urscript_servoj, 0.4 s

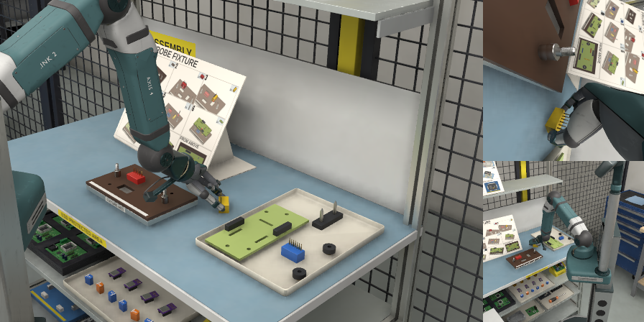R joints 45 52 118 -42 -60, 441 -410 873, -5 -69 -72, 100 -1 -5, 28, tips 15 17 124, 15 76 125, 6 43 74. Torso joints 718. Base. Camera -906 -447 1608, 91 -1 -42, 0 -100 1
servoj([0.7822, 0.9076, 2.0521, -0.7394, -1.0547])
rq_move(182)
set_thumb([0.015, 0.017, 0.124])
set_index([0.015, 0.076, 0.125])
set_middle([0.006, 0.043, 0.074])
set_torso([0.718])
set_base([0.000, 0.000, 0.0000])

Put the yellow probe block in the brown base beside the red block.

servoj([0.7823, 0.9140, 2.0485, -0.7420, -1.0545])
rq_move(196)
set_thumb([0.015, 0.020, 0.124])
set_index([0.015, 0.071, 0.125])
set_middle([0.006, 0.044, 0.071])
set_base([0.000, 0.000, -0.0002])
